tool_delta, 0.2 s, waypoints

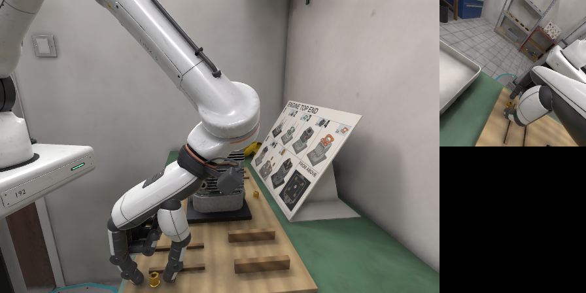R -115 309 312, 0 100 0, -100 0 -8, 15, tips 22 41 177, 22 92 178, 9 62 106, -14 57 94, -30 55 84. Base. Camera 1144, 0 28 96, 100 1 0

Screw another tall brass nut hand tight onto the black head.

R500500500500500500496t500505500i501494500m500499500r500500500l499501499
